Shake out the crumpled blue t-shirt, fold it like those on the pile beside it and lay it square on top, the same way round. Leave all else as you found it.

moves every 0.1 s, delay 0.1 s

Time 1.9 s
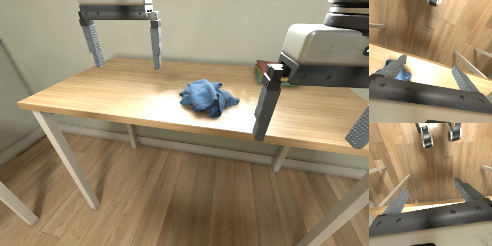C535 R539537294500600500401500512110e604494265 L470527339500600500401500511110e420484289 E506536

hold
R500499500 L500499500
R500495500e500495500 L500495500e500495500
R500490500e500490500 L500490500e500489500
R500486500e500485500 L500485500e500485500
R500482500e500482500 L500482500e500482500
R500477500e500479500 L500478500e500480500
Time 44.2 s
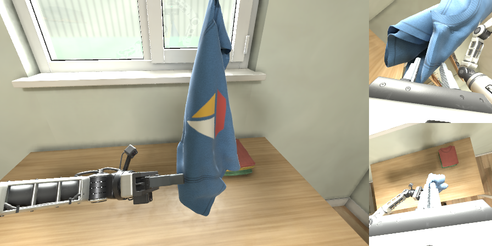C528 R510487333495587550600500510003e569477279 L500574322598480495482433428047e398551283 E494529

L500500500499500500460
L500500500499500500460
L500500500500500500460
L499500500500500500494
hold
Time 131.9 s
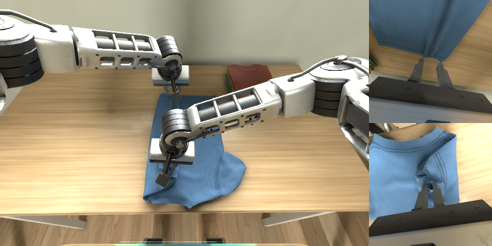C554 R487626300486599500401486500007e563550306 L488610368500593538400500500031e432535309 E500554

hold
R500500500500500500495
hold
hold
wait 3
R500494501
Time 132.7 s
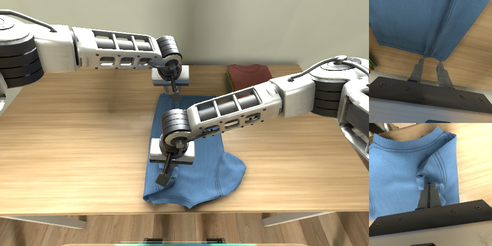C554 R487626300486599500401486500003e563550306 L488610368500593538400500500031e432535309 E500554

R501487502
R504482503500499501500
R506480504
R508483506500500501500
R509489506500500502500
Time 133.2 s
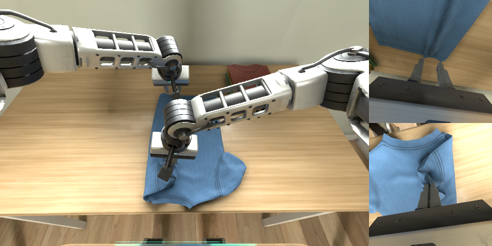C554 R489618302484599500401484499003e568545307 L488610368500593538400500500031e432535309 E500554

R510494507500500503500
R512498508500500504500
R514502509500500504500
R515504509500500504500
R514505507500500504500
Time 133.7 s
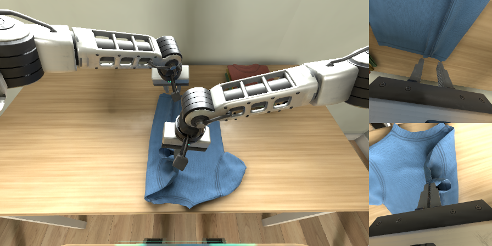C554 R495616306478598500402478500003e578544304 L488610368500593538400500500031e432535309 E500554

R511505506
R506503504501500501500
hold
hold
hold
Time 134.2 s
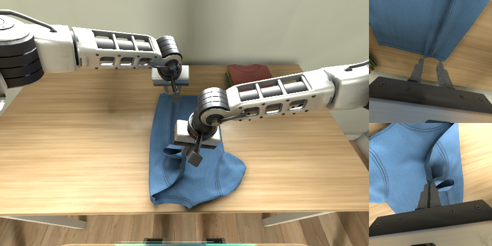C554 R499618308475597500403475500003e582544303 L488610368500593538400500500031e432535309 E500554

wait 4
R500501499499503500500
R499502499497507500500
R499503499497511501500
R499504499496514501500e500503499
R500505499496516500500
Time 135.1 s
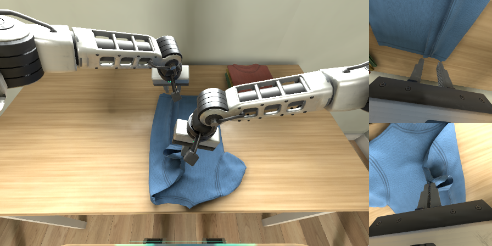C554 R499619308474597500404475510003e582546302 L488610368500593538400500500031e432535309 E500554

R499505499496516500500
R499505498496516500500
R499505498496516500500
R499504499496515500500
R499504499496515500500
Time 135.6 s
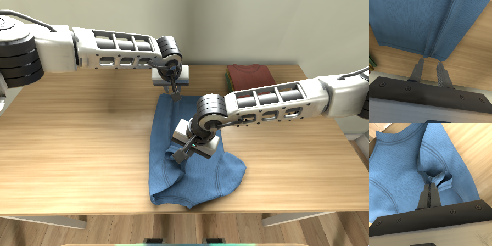C554 R498622307474597500412476541003e582549301 L488610368500593538400500500031e432535309 E500554

R499505499496516501500
R500505499496516501500
R500505499495515500500
R499504499496515500500
R499503499497513500500
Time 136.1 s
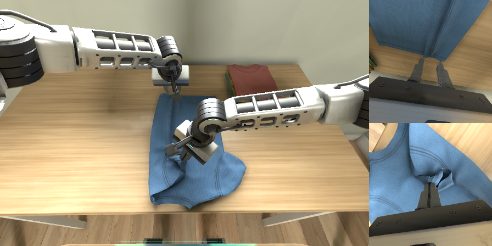C554 R498624306474596500428481566003e582553300 L488610368500593538400500500031e432535309 E500554

R500502499498509500500
R500502500499504500500
hold
hold
hold
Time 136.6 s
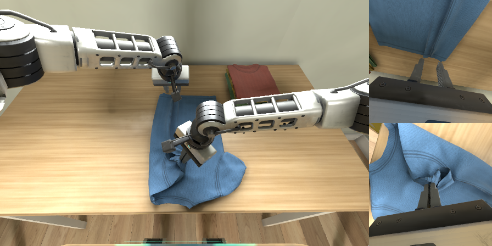C554 R498625306474596500438483576003e582555299 L488610368500593538400500500031e432535309 E500554

hold
R500500500500500500525
hold
hold
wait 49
R503494500500498500503
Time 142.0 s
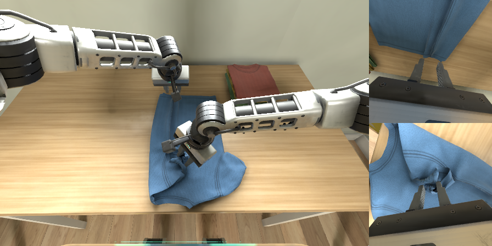C554 R498625306474596500438483576028e582555299 L488610368500593538400500500031e432535309 E500554

R505488499501496500505
R505484500502493499500
R504482499502490499500
R502482499503487499500
R501484497503486498500
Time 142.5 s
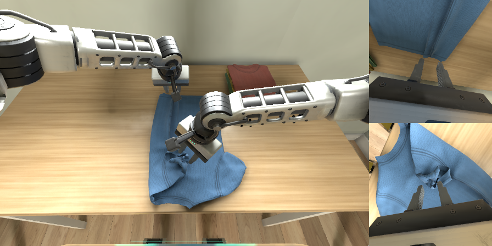C554 R500618306475597500428481567033e584550300 L488610368500593538400500500031e432535309 E500554

R501485495503486498500
R501487493503486498500
R501489492504486498500
R500491491504486499500
R500494491502489499500
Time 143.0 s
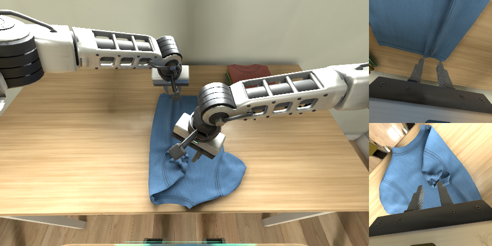C554 R501610302478598500411480541033e584544302 L488610368500593538400500500031e432535309 E500554

R500497493501492499500
R500499496501496499500
hold
R500500500500500500500
hold
R500501501
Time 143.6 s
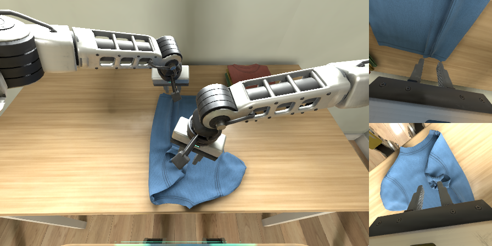C554 R501609300479598500408481534033e583543303 L488610368500593538400500500031e432535309 E500554

R498501501499504500500
R497502502498508499500e496500502
R495503503498512499500
R493504504498516499500
R492505504497517499500
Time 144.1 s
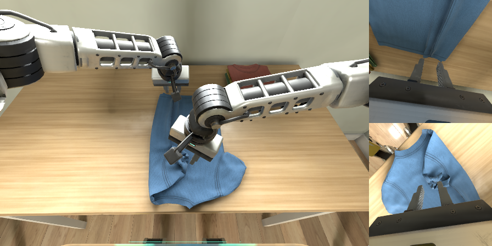C554 R498611301481598500416483551033e580544304 L488611368500593538400500500031e432535309 E500554

R492504504497517499500
R493504504497518499500
R493504504497518499500
R493505504497517499500
R492505504497517499500
